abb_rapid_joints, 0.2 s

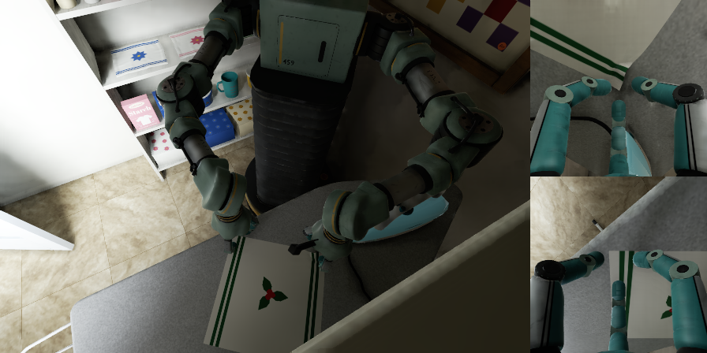R joints 86 7 -85 57 -133 111 127, 614 -36 918, 0 0 -100, 40 92 0, 39, tips 0 -28 147, 24 14 147, -24 14 147. L joints 93 30 -100 78 -117 99 -97, 587 192 918, 0 1 -100, -40 -92 -1, 25, tips 0 26 145, 16 -9 144, -16 -9 144. Torso joints 355. Camera 802 107 1569, -50 -16 -85, -31 95 0
T_ROB_R: MoveAbsJ [85.6,6.8,-84.8,57.3,-132.9,111.2,127.4], vmax, fine, tool0;
T_ROB_R: g_MoveTo 39.4;
T_ROB_R: Set_thumb [0.0,-27.8,146.8];
T_ROB_R: Set_index [23.9,13.9,146.5];
T_ROB_R: Set_middle [-23.9,13.9,147.0];
T_ROB_L: MoveAbsJ [93.0,29.8,-99.6,77.6,-116.8,99.2,-96.7], vmax, fine, tool0;
T_ROB_L: g_MoveTo 25.5;
T_ROB_L: Set_thumb [0.0,25.6,144.7];
T_ROB_L: Set_index [16.0,-9.2,143.6];
T_ROB_L: Set_middle [-15.8,-9.0,143.7];
Set_torso [354.9];

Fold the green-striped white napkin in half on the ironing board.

T_ROB_R: MoveAbsJ [85.5,7.0,-84.8,57.5,-132.9,111.2,127.5], vmax, fine, tool0;
T_ROB_R: g_MoveTo 39.9;
T_ROB_R: Set_thumb [0.0,-27.7,146.8];
T_ROB_R: Set_index [24.1,13.5,146.8];
T_ROB_R: Set_middle [-24.2,14.2,147.1];
T_ROB_L: g_MoveTo 38.9;
T_ROB_L: Set_thumb [0.0,27.6,146.2];
T_ROB_L: Set_index [24.3,-14.2,146.7];
T_ROB_L: Set_middle [-24.1,-14.0,146.8];
